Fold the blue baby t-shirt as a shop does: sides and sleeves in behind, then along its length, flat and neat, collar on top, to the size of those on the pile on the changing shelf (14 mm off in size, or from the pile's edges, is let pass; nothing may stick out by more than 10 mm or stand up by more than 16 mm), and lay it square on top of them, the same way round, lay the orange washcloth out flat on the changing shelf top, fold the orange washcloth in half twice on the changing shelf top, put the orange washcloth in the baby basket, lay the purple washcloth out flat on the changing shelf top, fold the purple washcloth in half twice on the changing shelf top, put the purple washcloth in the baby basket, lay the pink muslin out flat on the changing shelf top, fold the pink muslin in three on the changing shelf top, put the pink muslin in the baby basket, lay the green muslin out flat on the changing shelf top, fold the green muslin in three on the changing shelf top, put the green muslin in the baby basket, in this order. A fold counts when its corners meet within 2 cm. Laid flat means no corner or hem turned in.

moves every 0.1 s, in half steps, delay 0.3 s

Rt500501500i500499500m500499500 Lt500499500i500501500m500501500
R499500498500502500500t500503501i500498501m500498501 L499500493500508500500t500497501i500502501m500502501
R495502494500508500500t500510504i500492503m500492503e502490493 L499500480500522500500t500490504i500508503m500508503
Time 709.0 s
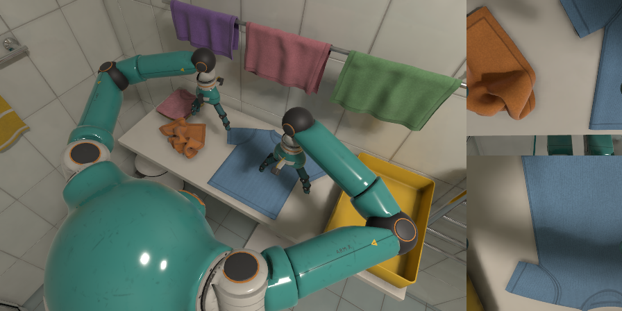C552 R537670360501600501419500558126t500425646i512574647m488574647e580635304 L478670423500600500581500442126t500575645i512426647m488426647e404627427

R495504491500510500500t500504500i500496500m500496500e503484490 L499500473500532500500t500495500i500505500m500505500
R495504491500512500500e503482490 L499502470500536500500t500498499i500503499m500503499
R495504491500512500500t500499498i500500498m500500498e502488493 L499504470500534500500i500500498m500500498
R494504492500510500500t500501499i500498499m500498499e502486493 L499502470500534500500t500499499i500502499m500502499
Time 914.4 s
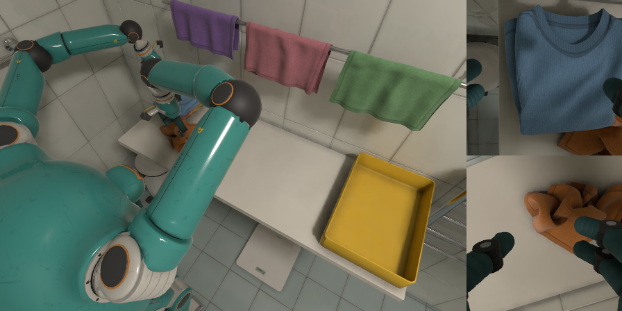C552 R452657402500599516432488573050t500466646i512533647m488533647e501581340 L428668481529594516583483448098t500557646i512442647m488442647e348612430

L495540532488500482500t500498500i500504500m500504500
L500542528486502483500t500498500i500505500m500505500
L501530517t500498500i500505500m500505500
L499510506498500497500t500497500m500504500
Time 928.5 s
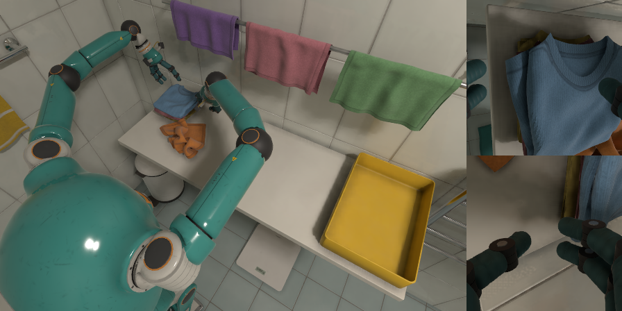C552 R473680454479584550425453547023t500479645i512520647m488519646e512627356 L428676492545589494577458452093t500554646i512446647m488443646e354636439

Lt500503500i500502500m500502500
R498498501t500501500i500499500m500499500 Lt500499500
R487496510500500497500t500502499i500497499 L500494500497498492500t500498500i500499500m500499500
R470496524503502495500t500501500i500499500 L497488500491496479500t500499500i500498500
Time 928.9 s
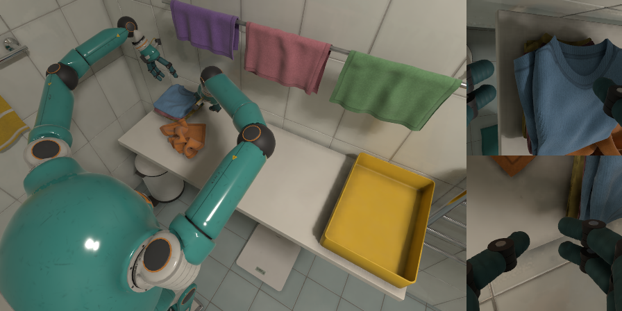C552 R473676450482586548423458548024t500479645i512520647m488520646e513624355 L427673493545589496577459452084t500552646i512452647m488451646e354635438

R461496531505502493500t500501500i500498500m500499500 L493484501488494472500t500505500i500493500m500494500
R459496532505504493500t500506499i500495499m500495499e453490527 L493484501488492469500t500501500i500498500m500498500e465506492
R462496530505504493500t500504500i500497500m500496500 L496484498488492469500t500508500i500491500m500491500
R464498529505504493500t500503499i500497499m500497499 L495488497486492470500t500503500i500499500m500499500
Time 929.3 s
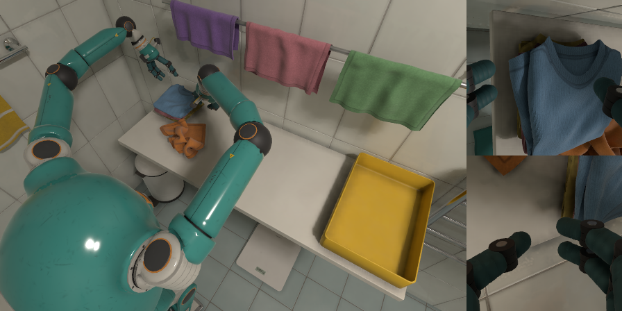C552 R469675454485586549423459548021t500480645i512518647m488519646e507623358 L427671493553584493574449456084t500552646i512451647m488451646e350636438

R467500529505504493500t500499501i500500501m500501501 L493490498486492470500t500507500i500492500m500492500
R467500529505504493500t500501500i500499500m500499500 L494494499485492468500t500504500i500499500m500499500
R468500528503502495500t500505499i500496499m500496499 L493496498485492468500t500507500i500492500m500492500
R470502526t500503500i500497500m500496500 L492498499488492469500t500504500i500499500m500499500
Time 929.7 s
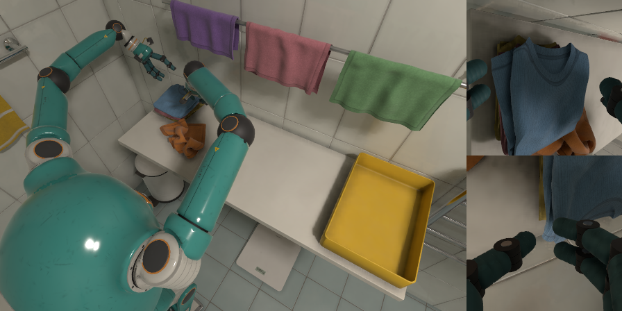C552 R461675460490585552422461549013t500484644i512515646m488515646e497622363 L426668493571569489563430466096t500558646i512445647m488445647e343639436

R471504528t500502500i500498500m500498500 L489500499488494469500t500506500i500492500m500492500
R470508529t500498501i500501501m500501501 L487502500486494470500t500503500i500498500m500498500
R471510528t500500501i500499500m500499500 L486502501486492470500t500506500i500491500m500491500
R476510524t500505498i500495498m500496498 L486502498486492470500t500503500i500498500m500498500
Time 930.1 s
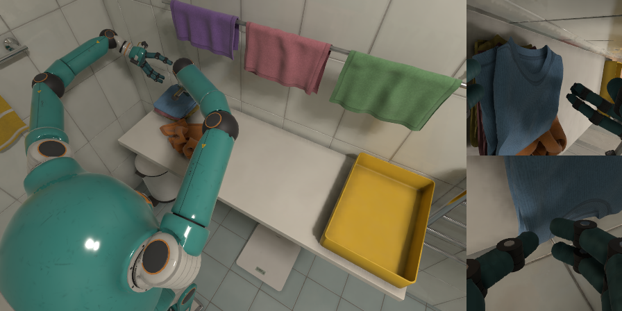C552 R456674466494584554421463549008t500487644i512512646m488513646e490624367 L425667493584553488549416476108t500564646i512439647m488439647e339642434

R479510519t500503500i500498500m500497500 L489502499488492469500t500507500i500492500m500492500
R486510514t500504498i500497499m500498499 L493502498488494469500m500494500
R492512509t500498501i500502501m500502501 L496504495488494476500
R497516505t500501500i500499500m500499500 L498506497493496485500
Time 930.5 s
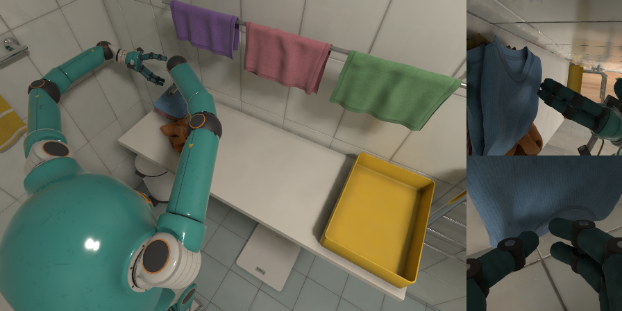C552 R449676472494584554421463549004t500489644i512510646m488511645e476630371 L422666493595528489527404489121t500570646i512432647m488432647e332649431

R498518501t500506498i500495498m500495499 L499506496497498490500
R498522501t500499501i500501501m500501501 L502510493495498491500
R498526501t500500501i500499500m500500501 L503512495495498491500
R497528500t500496502i500503501m500502501 L503514495495498491500
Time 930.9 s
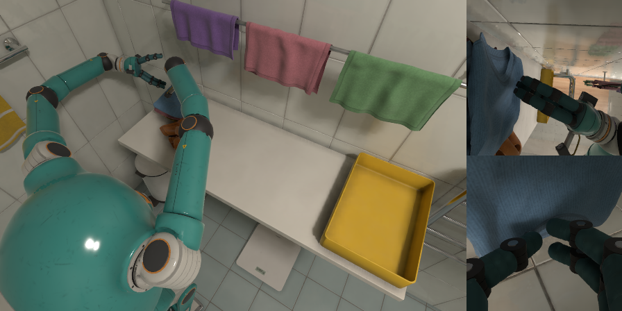C552 R448679474494584554421463549002t500490644i512509646m488510646e474632372 L421667492599512491512401496126t500575646i512426647m488426647e330653430

R499520498 L505510496
L503504498
hold
Rt500497501
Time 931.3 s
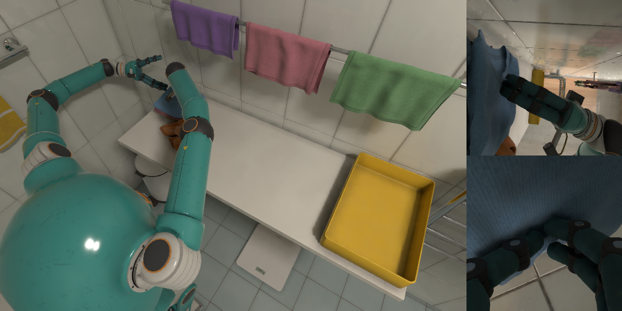C552 R447684474494584554421463549001t500491645i512509646m488510646e474635372 L421669491600506492506400500126t500575646i512426647m488426647e329655429

Ri500500501
R502494499t500496501e497488500 L502502499
R504480499t500496502 L505502496
R510478497t500496502 L508504494
R514490492t500498501 L508508497
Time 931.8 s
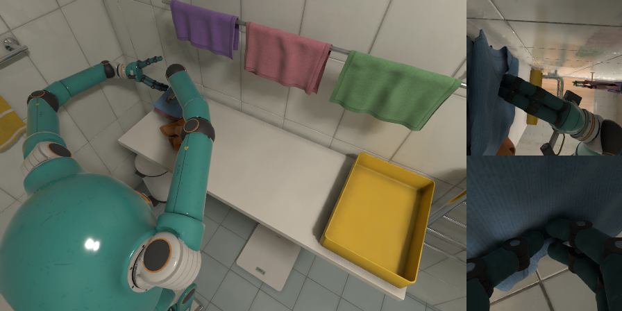C552 R447685474494584554421463549002t500491645i512510646m488510646e474634372 L421670491600506492506400500126t500575646i512426647m488426647e329656429

R515496490t500501499 L506508498
R512500493 L506510498
R509504495 L506508495m500499499
R503512498 L506508495
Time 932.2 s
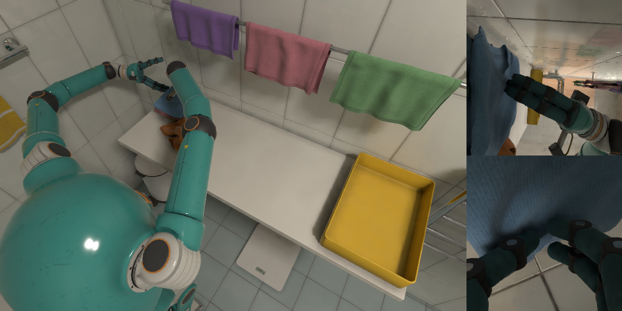C552 R449682473494584554421463549006t500487646i512510647m488510646e477632371 L423670490600506492506400500126t500575646i512426647m488426647e329656429

R503516500 L508506497m500495498
R500516500 L509506495
R500512500 L509504495i500499499m500493497
L511504494m500492497
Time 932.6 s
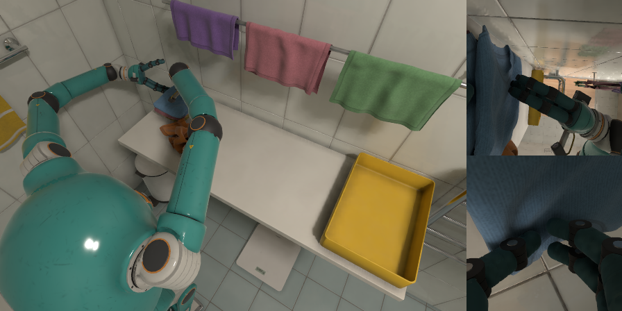C552 R451683472494584554421463549004t500489645i512510647m488510646e480632371 L424672489600506493506400500126t500575646i512427647m488430648e329657429

L512504493499500498500m500491496
Rt500499501 L514502492m500490497
L512502493m500490496
L512502493m500490496
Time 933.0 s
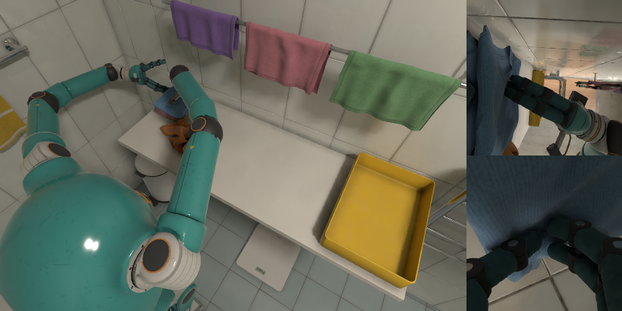C552 R451685472494584554421463549003t500490645i512510647m488510646e480632371 L425672489600506493506400499126t500575646i512426646m488430648e329657429

Rt500499501i500500499 L512502493i500501501
L514500492i500502501m500490496
Rt500498501 Lm500491496
Li500503501
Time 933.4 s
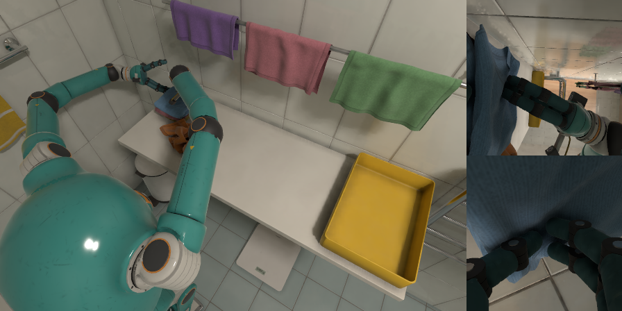C552 R451685472494584554421463549003t500490645i512510647m488510646e480632371 L426671488600506493506400499126t500575646i512424646m488428647e328656429

Rt500498501 L506504495m500492496
hold
Li500499500
Rt500497502i500501501 Lm500493497
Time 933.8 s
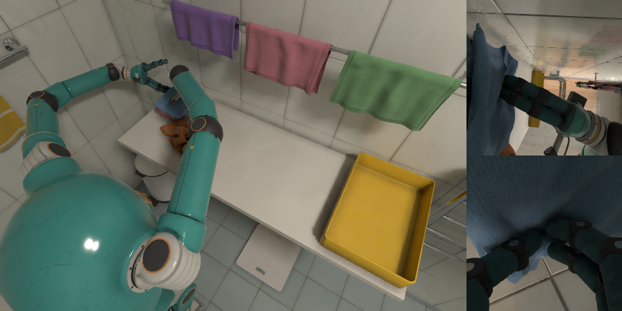C552 R451685472494584554421463549003t500490645i512509646m488510646e480632371 L428670487600506493506400499126t500575646i512426647m488425647e329656429

Lm500494497
hold
L503504498
Rt500497501 L506504498
L506502498m500495498
L508502497e501494502
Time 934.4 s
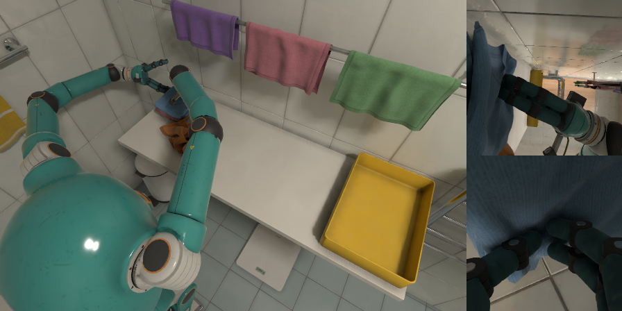C552 R451685472494584554421463549004t500489646i512510647m488510646e480632371 L428670486600505493505400499126t500575646i512426647m488425646e328656429

L508502497
Rt500497500 L509502495m500496498
L509504495
L509504495m500497499
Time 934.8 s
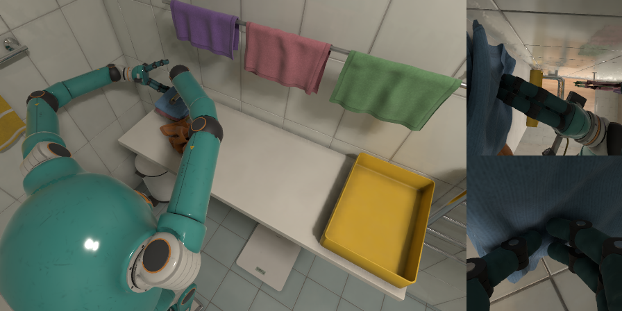C552 R451685472494584554421463549004t500489646i512510647m488510646e480632371 L429670486600506493506400500126t500575646i512426647m488424646e329656429

L509502495m500497499
L511502494
L511502494m500498499
L511502494
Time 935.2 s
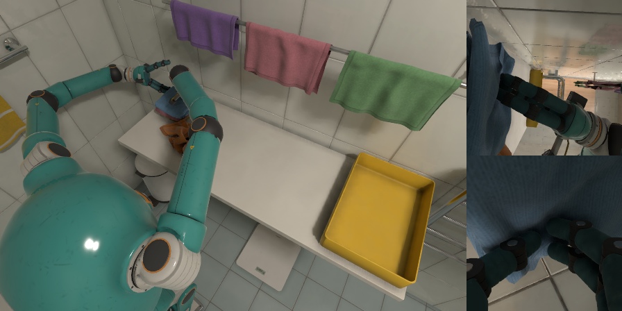C552 R451685472494584554421463549004t500489645i512510647m488510646e480632371 L431670485600506493506400500126t500575646i512426647m488424646e329655429

Rt500498502 L509502495
L508502497m500498499
hold
Rt500497501 L502502499i500501500
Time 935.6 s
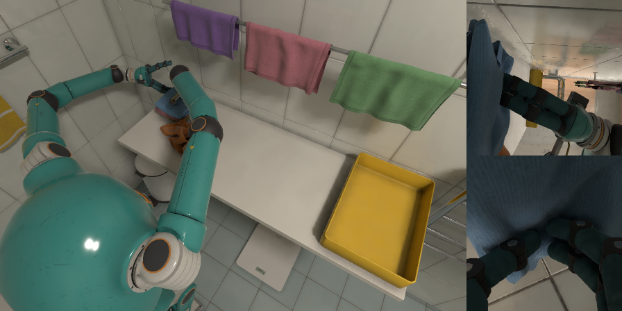C552 R451685472494584554421463549004t500489645i512510647m488510646e480632371 L433670484600506493506400500126t500575646i512426647m488425646e329655429

Lm500499500
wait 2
L506502498i500499500
L509502495
R501506502 L509500495
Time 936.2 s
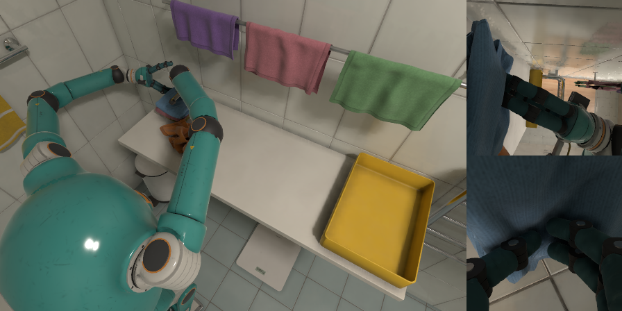C552 R451685472494584554421463549004t500489646i512510647m488510646e480632371 L433670483600506493506400500126t500575646i512427647m488426647e329656429

L508500497
L510500497
L510502497
L509502495
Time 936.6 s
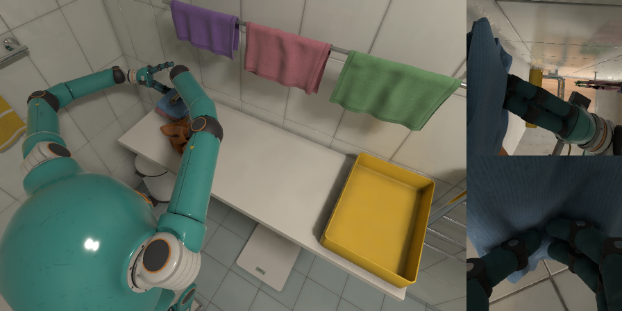C552 R451685472494584554421463549004t500489645i512510647m488510646e480632371 L435670482600506493506400500126t500575646i512426647m488426647e329656429

L509502495m500499500
hold
hold
Lm500499499
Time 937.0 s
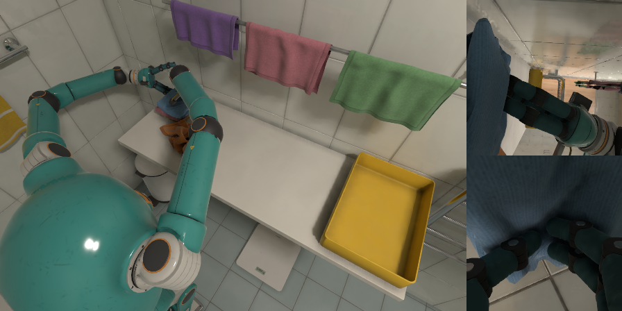C552 R451685472494584554421463549004t500489645i512510647m488510646e480632371 L436670481600506493506400500126t500575646i512426647m488425647e329656430

hold
L501500502
L501496502
L498492501i500500499
L498490501
L497492502
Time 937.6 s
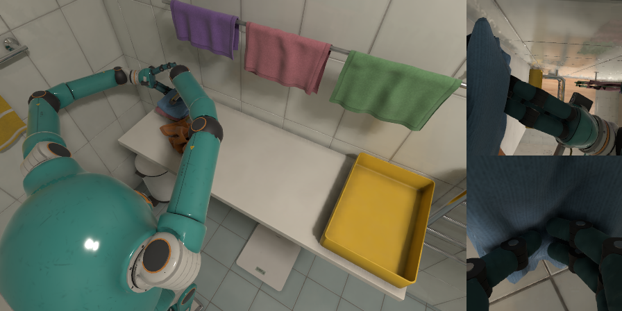C552 R451685472494584554421463549004t500489645i512510647m488510646e480632371 L437670481600506493506400500126t500575646i512426647m488425646e329656430

L495494504i500499500m500501500
Rt500496501 L492494506
L488496507
L486496508
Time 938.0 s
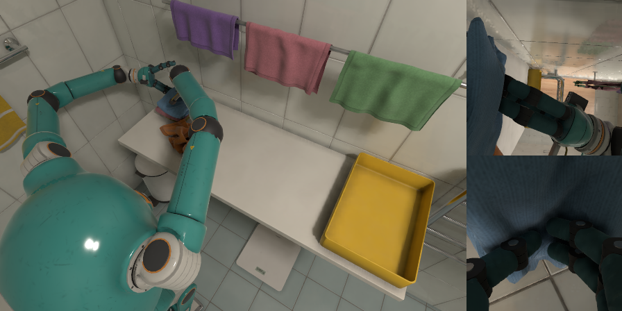C552 R451685472494584554421463549004t500489645i512510647m488510646e480632371 L436668481600505493505400500126t500575646i512426646m488425646e329655429

L482498509
L480498511
Rt500497502 L479498512
L477496513
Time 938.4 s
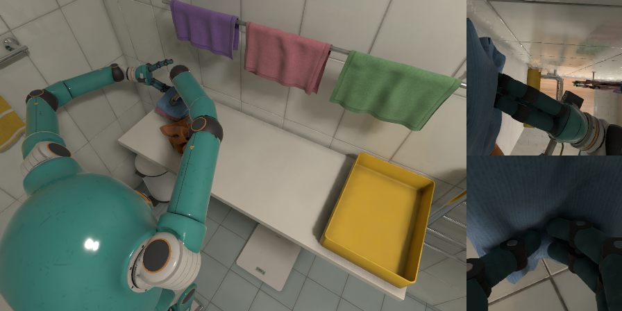C552 R451685472494584554421463549004t500489645i512510647m488510646e480632371 L433667483600505493505400500126t500575646i512425646m488426646e328654429

L473496514
L470496517
Ri500500499 L467496519
L468496521
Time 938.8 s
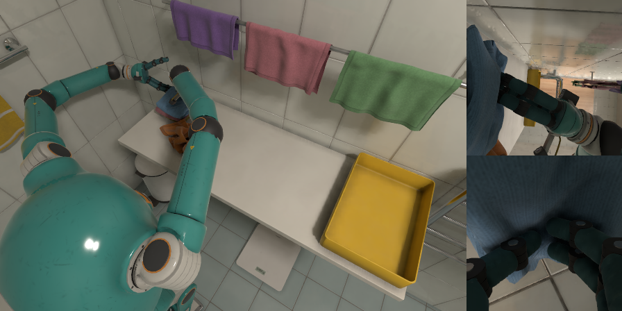C552 R451685472494584554421463549004t500489646i512510647m488510646e480632371 L429667485600505493505400500126t500575646i512425646m488426646e328654429

L472496517
Ri500500501 L482496512501502502500t500498500i500502501m500501501
Ri500500501 L491498507506504511500t500495502i500505502m500505502
L499500506510506523500t500497499i500504500m500504500
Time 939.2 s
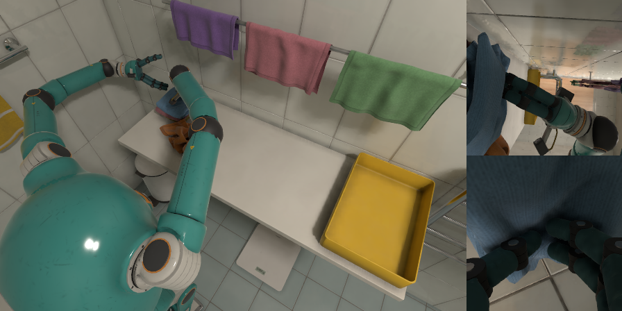C552 R451685472494584554421463549004t500489646i512510646m488510646e480632371 L421666489600505493505400500126t500575646i512425646m488426646e327653428

L504498505512506528500t500497499i500504499m500504499
L505498506512506531500t500498499i500503499m500503499
L506500508512508531500t500497500i500503500m500503500
Rt500496501 L507502509514508530500t500498501
